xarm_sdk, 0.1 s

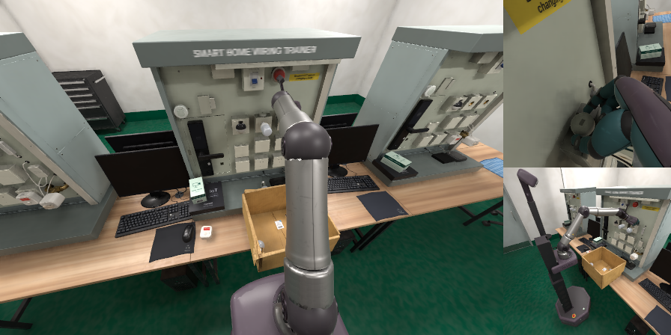R 801 -205 572, 76 5 -65, 7 -100 0, 22, tips 15 20 125, 15 70 126, 7 45 65, -10 42 58, -22 41 53. Base. Head -12 43. Camera 25 137 950, 71 -15 -68, -20 -98 0
arm.set_servo_cartesian([800.8, -204.8, 571.8, -179.6, -49.3, 3.5])
arm.set_gripper_position(196)
arm.move_thumb(15.4, 20.0, 124.9)
arm.move_index(14.7, 69.6, 125.8)
arm.move_middle(6.9, 44.6, 65.5)
arm.move_ring(-9.7, 41.9, 58.0)
arm.move_little(-21.6, 40.9, 52.6)
base.move(0.0, 0.0, 0.0)
head.move(-11.6, 43.0)

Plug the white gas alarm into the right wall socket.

arm.set_servo_cartesian([800.2, -205.1, 573.9, -179.6, -49.3, 3.5])
arm.set_gripper_position(270)
arm.move_thumb(15.4, 15.5, 124.9)
arm.move_index(14.7, 78.5, 125.8)
arm.move_middle(6.4, 44.1, 70.5)
arm.move_ring(-9.7, 41.9, 59.5)
arm.move_little(-20.6, 38.9, 55.2)
